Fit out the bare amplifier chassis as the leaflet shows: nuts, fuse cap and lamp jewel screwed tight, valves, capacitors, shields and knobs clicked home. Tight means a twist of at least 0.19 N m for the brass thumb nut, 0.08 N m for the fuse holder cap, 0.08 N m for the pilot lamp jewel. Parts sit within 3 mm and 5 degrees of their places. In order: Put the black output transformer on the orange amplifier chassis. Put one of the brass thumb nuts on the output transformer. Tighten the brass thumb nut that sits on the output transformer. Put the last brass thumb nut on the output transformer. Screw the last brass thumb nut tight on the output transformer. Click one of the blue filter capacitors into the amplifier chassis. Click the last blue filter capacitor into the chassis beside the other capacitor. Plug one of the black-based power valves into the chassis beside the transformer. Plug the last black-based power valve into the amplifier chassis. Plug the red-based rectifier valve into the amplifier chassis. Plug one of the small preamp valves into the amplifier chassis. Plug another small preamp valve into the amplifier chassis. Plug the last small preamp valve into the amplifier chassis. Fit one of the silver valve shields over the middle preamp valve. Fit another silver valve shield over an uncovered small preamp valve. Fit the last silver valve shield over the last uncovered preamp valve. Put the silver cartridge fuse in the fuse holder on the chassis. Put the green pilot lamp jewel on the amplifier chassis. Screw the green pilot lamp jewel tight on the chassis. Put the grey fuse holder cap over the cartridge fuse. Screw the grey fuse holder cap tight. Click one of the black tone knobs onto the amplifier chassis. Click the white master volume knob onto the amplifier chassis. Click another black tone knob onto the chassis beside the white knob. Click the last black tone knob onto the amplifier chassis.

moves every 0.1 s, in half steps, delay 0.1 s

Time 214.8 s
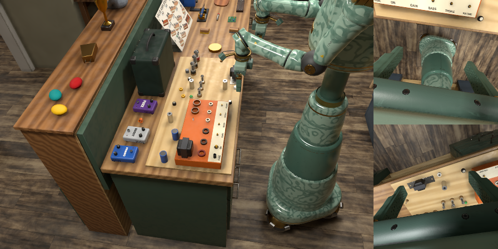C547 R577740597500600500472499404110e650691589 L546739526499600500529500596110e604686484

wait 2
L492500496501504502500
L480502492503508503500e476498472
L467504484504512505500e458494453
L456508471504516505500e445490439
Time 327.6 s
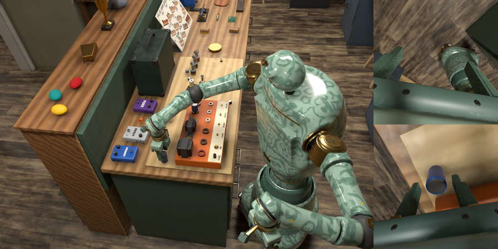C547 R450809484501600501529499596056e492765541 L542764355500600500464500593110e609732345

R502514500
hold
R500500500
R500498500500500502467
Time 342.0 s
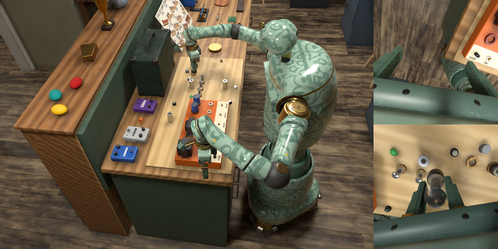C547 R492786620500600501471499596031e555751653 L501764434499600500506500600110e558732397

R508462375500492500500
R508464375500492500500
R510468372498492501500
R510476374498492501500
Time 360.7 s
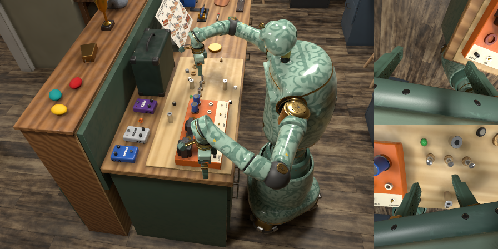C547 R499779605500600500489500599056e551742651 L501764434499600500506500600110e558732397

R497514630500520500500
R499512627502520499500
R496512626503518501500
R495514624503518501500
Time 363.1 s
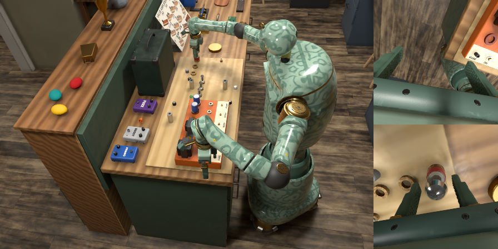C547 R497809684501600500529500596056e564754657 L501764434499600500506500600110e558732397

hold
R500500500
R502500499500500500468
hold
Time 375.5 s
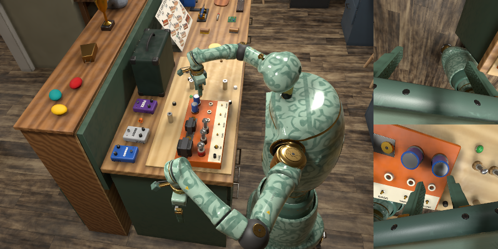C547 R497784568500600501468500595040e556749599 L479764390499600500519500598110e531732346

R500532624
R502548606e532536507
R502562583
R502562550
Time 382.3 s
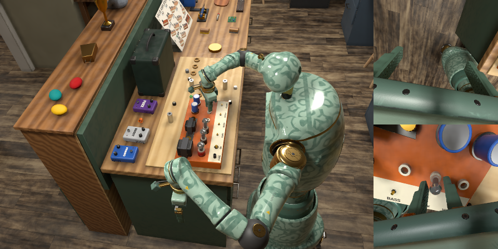C547 R509798548500600501468499595036e558757598 L479764390499600500519500598110e531732346

hold
R500484500
R500454500
R501432511500502500500
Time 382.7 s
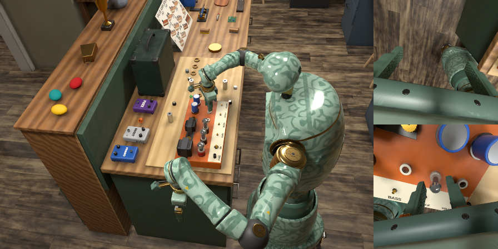C547 R509795548499600501468499595036e557756598 L479764390499600500519500598110e531732346

R500426531500506500500
R498440561499512498500
R498462592499518498500e545480525
R495488609500522500504
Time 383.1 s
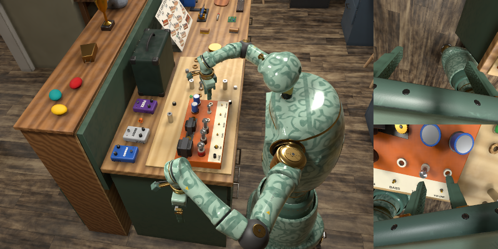C547 R508781557500600501474499597036e559747601 L479764390499600500519500598110e531732346

R495508614502522499500
R493520614502522499500
R492526617500522500500
R490528618501522502500
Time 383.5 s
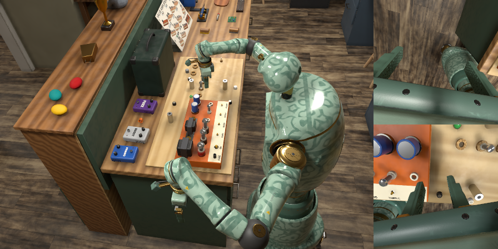C547 R507783581501600501490499599040e570747606 L479764390499600500519500598110e531732346

R493530619503524501500
R494530616503524501500
R494528616503522501500
R491530611503520501500
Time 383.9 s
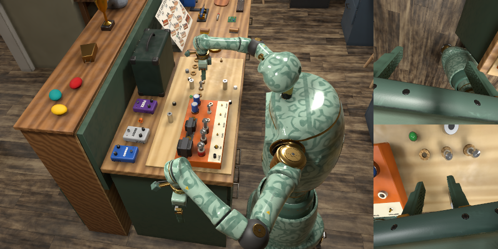C547 R506789606500600500507500600040e575749607 L479764390499600500519500598110e531732346

R490538605503520501500
R493544581503516501500
R498544546
R500536522503502501500
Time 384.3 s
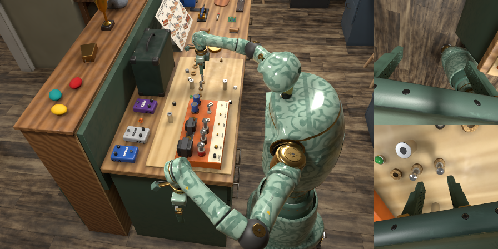C547 R504797625501600500519499598040e572752606 L479764391499600500519500598110e531732346

R499524507
R498510501
R499504498
hold
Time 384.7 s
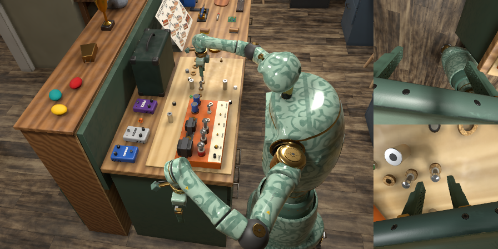C547 R504801627501600501519499598040e572754605 L479764390499600500519500598110e531732346

R500500500
hold
R500510500
R499530498498500501500
R499542498
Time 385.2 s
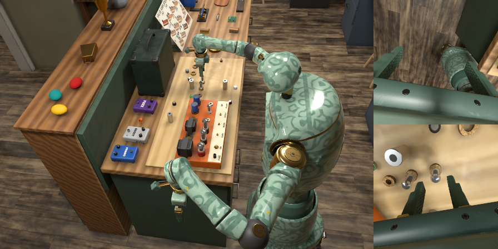C547 R504802627500600501519499598040e572755605 L479764390499600500519500598110e531732346

R500540500
R500528500
R502516499
R502506499
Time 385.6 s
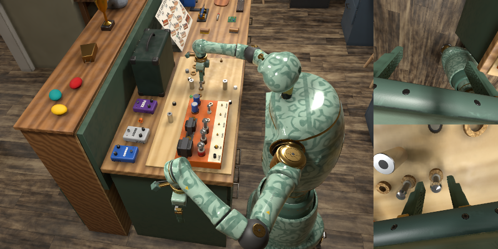C547 R503810627500600500519500598040e572758604 L479764390499600500519500598110e531732346

hold
hold
R500498500500502500469
hold
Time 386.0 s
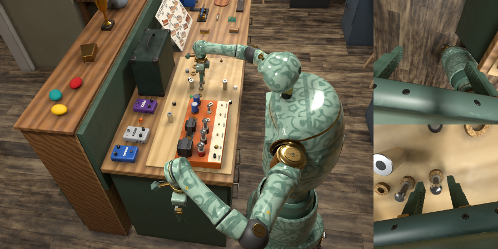C547 R504811626500600501519499598040e572758604 L479764390499600500519500598110e531732346

R500500500500500500500
hold
hold
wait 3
R502470499
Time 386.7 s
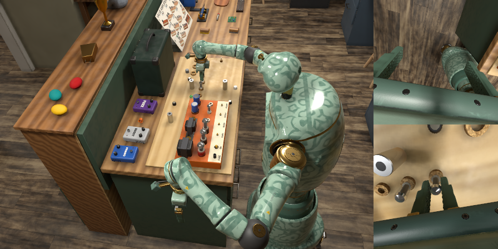C547 R503811627500600501520499598019e572758604 L479764390499600500519500598110e531732346

R501440497
R503420483500498500500
R507424463
R512436432500494500500
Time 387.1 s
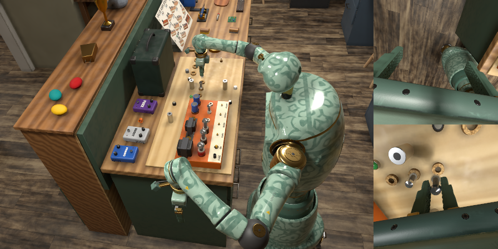C547 R504799624500600501519499598019e572755605 L479764390499600500519500598110e531732346

R515452402499492498500
R518462385499490498500
R520468380497490499500
R520470380497492499500
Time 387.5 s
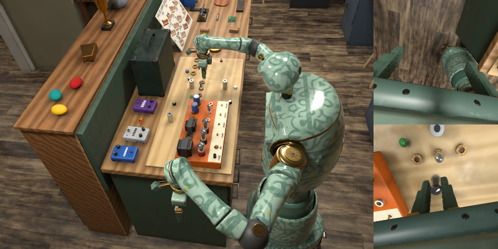C547 R507789604499600502513498599019e577750607 L479764390499600500519500598110e531732346

R518472380496492497500
R516478381496490497500
R517490383497490499500
R517512392499492498500
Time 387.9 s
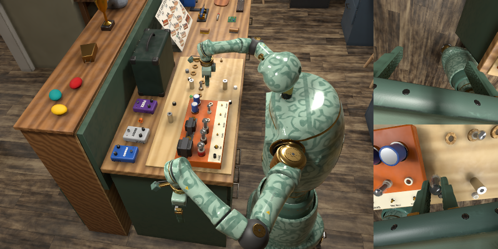C547 R510784580500600501507499600019e575748607 L479764390499600500519500598110e531732346

R516532408499492498500
R511544439
R505542469
R502530490498500501500
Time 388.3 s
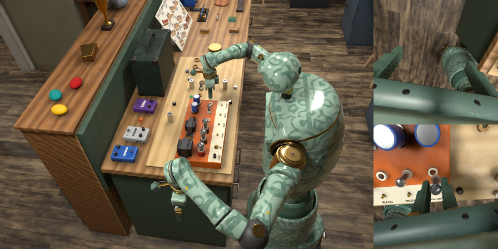C547 R513791564501600501503499600019e569751605 L479764390499600500519500598110e531732346

R500516496
hold
hold
hold
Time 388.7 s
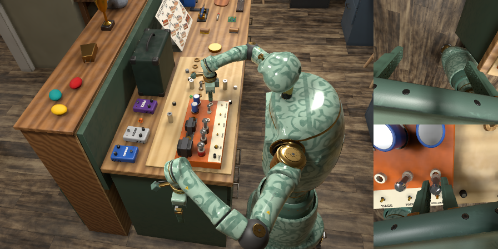C547 R512794563500600501503499600019e569753604 L479764390499600500519500598110e531732346

R501504502
R500508500
R500508500
R500506500
R500506500
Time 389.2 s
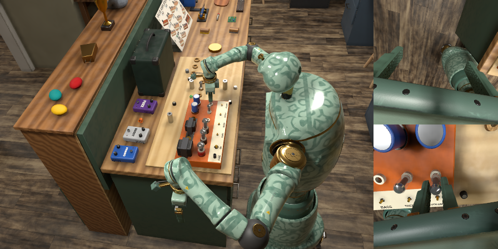C547 R512796563500600500503500600019e569754604 L479764390499600500519500598110e531732346

R500508500
R500512500
R500514500
R500516500
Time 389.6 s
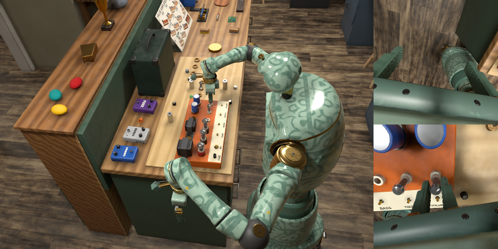C547 R512797563500600500503500600019e569754604 L479764390499600500519500598110e531732346

R500518500
hold
hold
R501508502
R501504502
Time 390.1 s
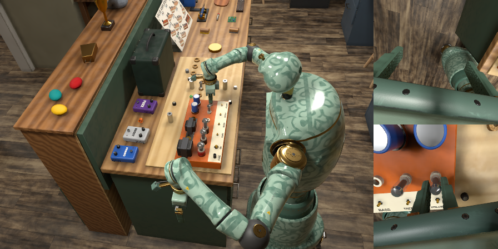C547 R512798563500600501503499600019e569755604 L479764390499600500519500598110e531732346

R501500502
R501496502
hold
hold
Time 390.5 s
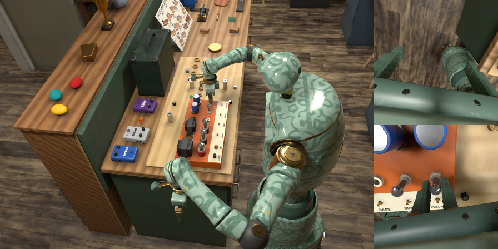C547 R512798563500600500503500600019e570755604 L479764390499600500519500598110e531732346

R501496502500500500517
hold
hold
hold
R501494497
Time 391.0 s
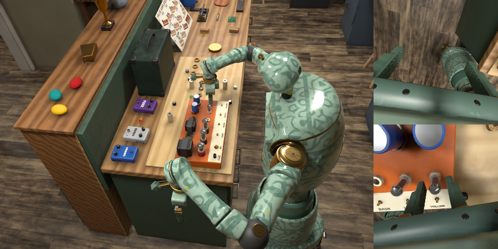C547 R512797563500600500503500600036e570755604 L479764390499600500519500598110e531732346

R502468499
R502440504
R497424517
R492424535
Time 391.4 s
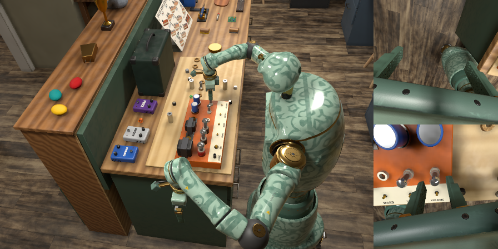C547 R512789563500600500503500600036e569751605 L479764390499600500519500598110e531732346

R484444568
R477474595500500500504
R474508608
R476532611503500501500
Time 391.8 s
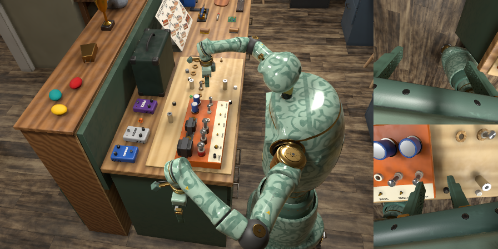C547 R508780579500600500503500600040e571745606 L479764390499600500519500598110e531732346

R475550610
R476558607
R476562598
R479560586
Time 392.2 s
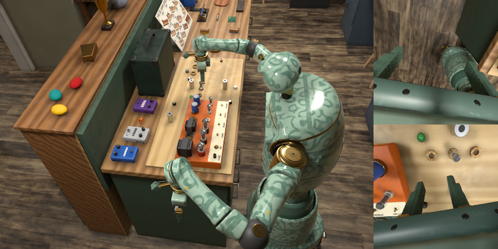C547 R503790601500600500503500600040e573750606 L479764390499600500519500598110e531732346

R486554558
R494546529
R499530512
R499516503
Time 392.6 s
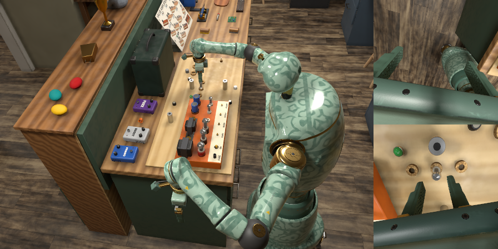C547 R501800612500600500503500600040e571756604 L479764390499600500519500598110e531732346

R500506500
R500502500
hold
hold
R500520500
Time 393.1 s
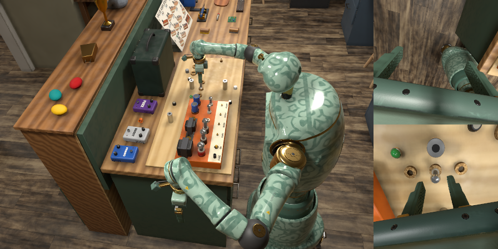C547 R501802612500600501503499600040e571757604 L479764390499600500519500598110e531732346

R500540500
R503546501
R503534501
R502522499500500500500
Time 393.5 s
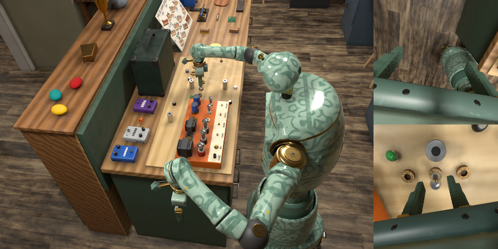C547 R500808612500600501503499600040e572760604 L479764390499600500519500598110e531732346

R501512497
R500504500
hold
hold
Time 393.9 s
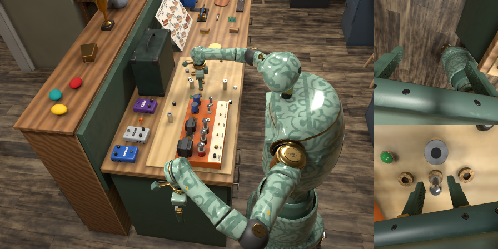C547 R501812612500600501503499600040e572761603 L479764390499600500519500598110e531732346

R502498499500500500469
hold
hold
hold
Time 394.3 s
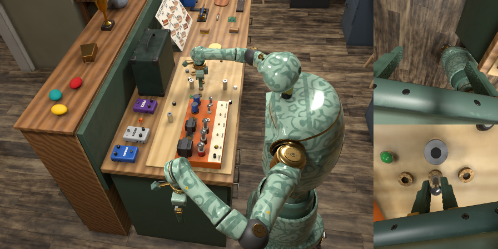C547 R501812612500600501503499600019e572761603 L479764390499600500519500598110e531732346

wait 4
R499470494500498500500
R500442482500496500500
R503428452500490500500
R507430423500486500500
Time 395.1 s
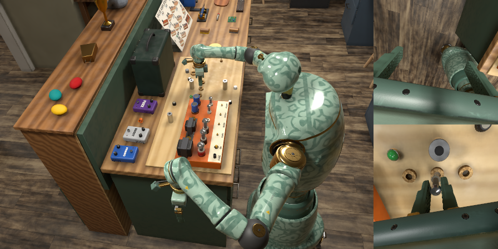C547 R500806611500600501501499600019e572759604 L479764391499600500519500598110e531732346

R509426403499482498500
R508426396497480499500
R510426395497480499500
R510432397499480498500
